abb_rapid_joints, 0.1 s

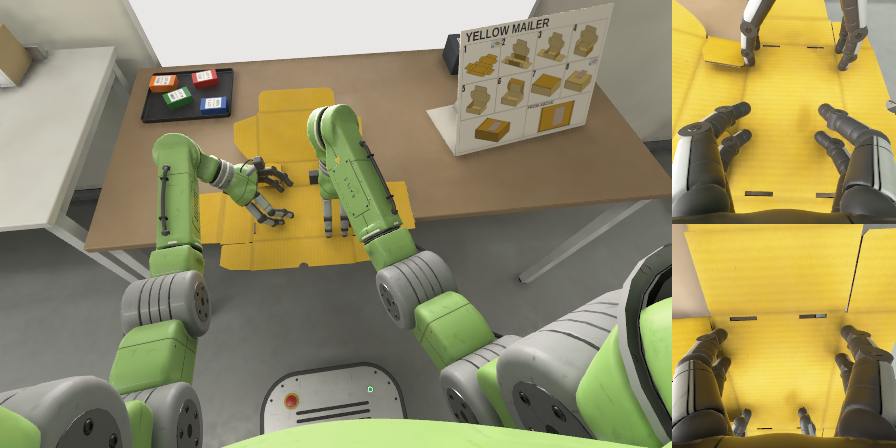R joints -17 3 52 53 127 138 -32, 525 -63 761, 0 0 -100, -100 6 0, 126, tips 18 -71 146, 18 72 147, -18 71 147, -18 -75 145. L joints 4 5 53 36 87 -121 39, 552 58 770, -3 -71 -71, -100 5 0, 75, tips 19 46 147, 18 -45 146, -18 -48 147, -18 47 147. Torso joints 602. Base. Camera 93 -9 1432, 50 -7 -87, -13 -99 0
T_ROB_R: MoveAbsJ [-16.8,2.7,52.1,52.9,127.4,138.1,-32.1], vmax, fine, tool0;
T_ROB_R: g_MoveTo 126.1;
T_ROB_R: Set_thumb [18.4,-71.2,146.4];
T_ROB_R: Set_index [18.4,71.6,146.7];
T_ROB_R: Set_middle [-18.4,71.4,146.6];
T_ROB_R: Set_ring [-18.4,-74.7,144.9];
T_ROB_L: MoveAbsJ [4.5,5.2,52.8,35.8,86.6,-121.1,39.2], vmax, fine, tool0;
T_ROB_L: g_MoveTo 74.9;
T_ROB_L: Set_thumb [18.7,45.8,146.7];
T_ROB_L: Set_index [18.4,-45.1,146.4];
T_ROB_L: Set_middle [-18.4,-47.8,147.0];
T_ROB_L: Set_ring [-18.4,46.8,147.0];
Set_torso [601.8];
Set_base [0.0,0.0,0.0];

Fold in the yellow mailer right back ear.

T_ROB_R: MoveAbsJ [-16.7,3.3,51.8,52.6,127.6,137.8,-32.0], vmax, fine, tool0;
T_ROB_R: g_MoveTo 125.8;
T_ROB_R: Set_thumb [18.4,-71.1,146.5];
T_ROB_R: Set_index [18.4,71.5,146.8];
T_ROB_R: Set_middle [-18.4,71.3,146.7];
T_ROB_R: Set_ring [-18.4,-80.1,142.9];
T_ROB_L: MoveAbsJ [4.4,5.5,50.6,35.8,85.5,-119.5,36.6], vmax, fine, tool0;
T_ROB_L: g_MoveTo 75.2;
T_ROB_L: Set_thumb [18.7,45.9,146.7];
T_ROB_L: Set_index [18.4,-45.5,146.4];
T_ROB_L: Set_middle [-18.4,-40.3,147.4];
T_ROB_L: Set_ring [-18.4,26.8,146.0];
Set_torso [600.8];
Set_base [-0.1,0.0,0.0];
